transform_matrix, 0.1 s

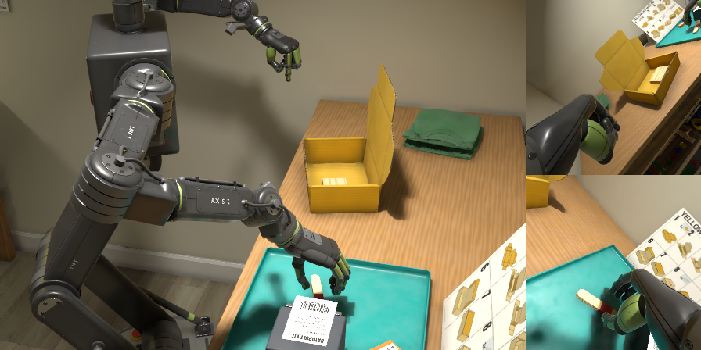R 335 -433 893, 4 0 -100, 99 -11 4, 37, tips 15 22 124, 21 74 125, 4 74 125, -12 74 122, -27 76 109. L 425 296 1022, 19 -18 -97, -70 67 -26, 0, tips 21 -44 81, 18 -48 125, 6 -43 74, -10 -40 67, -22 -38 60. Base. Camera 67 -1422 1732, 14 85 -50, 98 -17 -2
right matrix: 0.107 0.994 0.039 0.335 0.994 -0.107 -0.001 -0.433 0.003 0.039 -0.999 0.893; gripper: 0.037; thumb: 0.015 0.022 0.124; index: 0.021 0.074 0.125; middle: 0.004 0.074 0.125; ring: -0.012 0.074 0.122; little: -0.027 0.076 0.109
left matrix: -0.693 -0.696 0.190 0.425 -0.721 0.669 -0.180 0.296 -0.001 -0.262 -0.965 1.022; gripper: 0.000; thumb: 0.021 -0.044 0.081; index: 0.018 -0.048 0.125; middle: 0.006 -0.043 0.074; ring: -0.010 -0.040 0.067; little: -0.022 -0.038 0.060
base: 0.000 0.000 0.000

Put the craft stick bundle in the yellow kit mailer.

right matrix: 0.108 0.993 0.039 0.335 0.994 -0.108 -0.002 -0.433 0.003 0.039 -0.999 0.872; gripper: 0.035; thumb: 0.015 0.021 0.124; index: 0.021 0.072 0.125; middle: 0.004 0.073 0.125
left matrix: -0.693 -0.696 0.189 0.424 -0.721 0.669 -0.180 0.296 -0.001 -0.261 -0.965 1.022; index: 0.017 -0.048 0.125; ring: -0.010 -0.040 0.066
